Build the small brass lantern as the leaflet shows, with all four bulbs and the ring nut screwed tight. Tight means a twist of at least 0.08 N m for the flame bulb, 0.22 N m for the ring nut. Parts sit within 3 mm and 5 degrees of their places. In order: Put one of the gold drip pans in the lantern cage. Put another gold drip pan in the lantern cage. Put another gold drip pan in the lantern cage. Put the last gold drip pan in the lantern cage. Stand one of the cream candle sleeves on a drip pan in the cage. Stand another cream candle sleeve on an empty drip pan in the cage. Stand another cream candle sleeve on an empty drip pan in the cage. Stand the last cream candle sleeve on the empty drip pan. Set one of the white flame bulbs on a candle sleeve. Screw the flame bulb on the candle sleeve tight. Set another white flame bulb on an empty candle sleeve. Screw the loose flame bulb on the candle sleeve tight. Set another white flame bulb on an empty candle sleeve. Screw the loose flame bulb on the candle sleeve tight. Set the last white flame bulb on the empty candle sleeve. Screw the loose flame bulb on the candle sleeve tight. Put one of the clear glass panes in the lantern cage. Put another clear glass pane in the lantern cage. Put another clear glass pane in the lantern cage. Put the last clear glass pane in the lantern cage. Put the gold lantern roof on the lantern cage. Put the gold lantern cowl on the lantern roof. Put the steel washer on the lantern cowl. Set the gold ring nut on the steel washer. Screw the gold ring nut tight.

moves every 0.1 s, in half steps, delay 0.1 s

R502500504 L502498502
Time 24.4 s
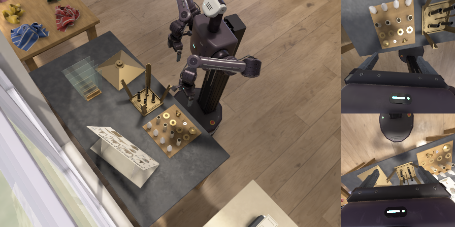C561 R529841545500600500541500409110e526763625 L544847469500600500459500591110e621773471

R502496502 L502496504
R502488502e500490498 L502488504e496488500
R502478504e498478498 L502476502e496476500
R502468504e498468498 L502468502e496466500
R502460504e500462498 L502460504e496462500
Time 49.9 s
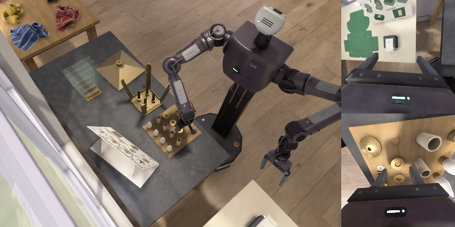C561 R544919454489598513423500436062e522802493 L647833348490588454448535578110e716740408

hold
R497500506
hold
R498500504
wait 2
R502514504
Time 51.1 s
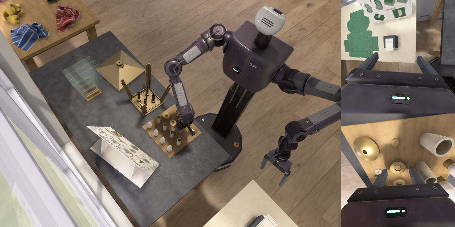C561 R544927454489598513423500436062e525807492 L647833348490588454448535578110e716740408

R502508504500500500460
R500502502500500500460
R500500502500500500460
R500498502500500500460
R500498502500500500490
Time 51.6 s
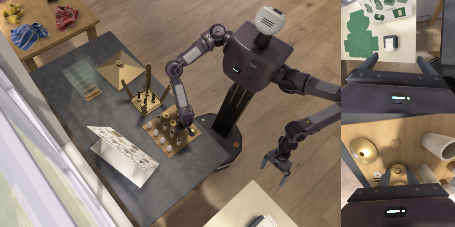C561 R544929454489598514423500436043e526808491 L647833349490588454448535578110e716740408

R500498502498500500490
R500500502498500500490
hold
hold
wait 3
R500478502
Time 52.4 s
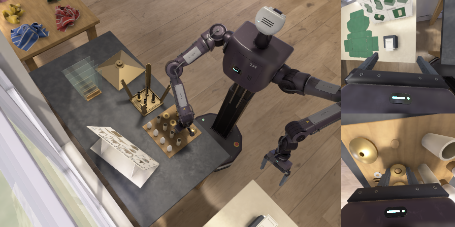C561 R544929454489598513423500436043e526808491 L647833348490588454448535578110e716740408

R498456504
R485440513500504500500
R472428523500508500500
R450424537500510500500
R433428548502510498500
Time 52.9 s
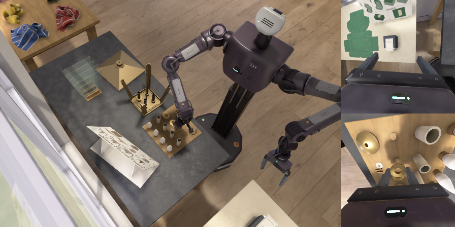C561 R539914457489599513421499439044e517797500 L647833348490588454448535578110e716740408

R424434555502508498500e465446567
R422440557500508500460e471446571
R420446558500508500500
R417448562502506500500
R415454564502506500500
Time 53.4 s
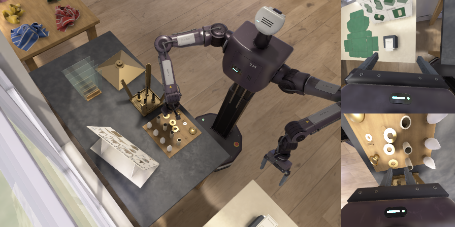C561 R517897472491599514416500446027e509783522 L647833349490588454448535578110e716740408

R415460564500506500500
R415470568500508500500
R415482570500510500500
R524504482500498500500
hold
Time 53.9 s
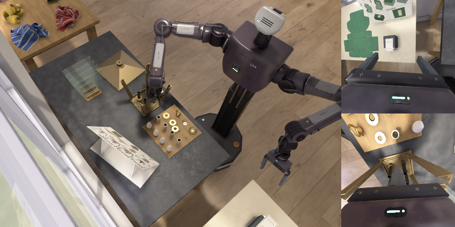C561 R496889488492599515412500452000e509780536 L647833349490588454448535578110e716740408

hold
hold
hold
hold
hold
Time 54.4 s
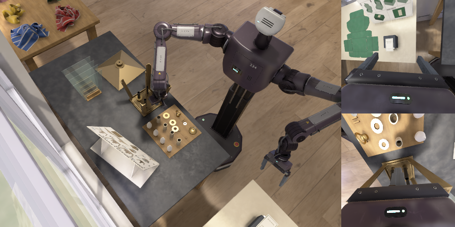C561 R504890482491599515414500449000e509780533 L647833348490588454448535578110e716740408

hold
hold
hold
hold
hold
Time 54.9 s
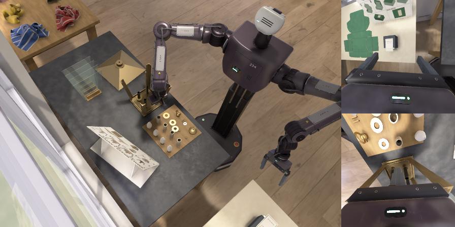C561 R503890482491599515414500449000e509780533 L647833348490588454448535578110e716740408

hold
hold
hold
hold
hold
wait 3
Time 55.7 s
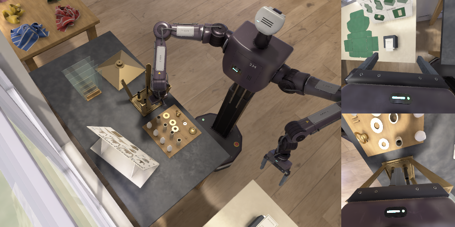C561 R503890482491599515414500449000e509780533 L647833349490588454448535578110e716740408

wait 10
R513508493496498498540
R528516481492498495540
R548524467487496493540
R565530456483496492540
R576534447483494490540e501520472
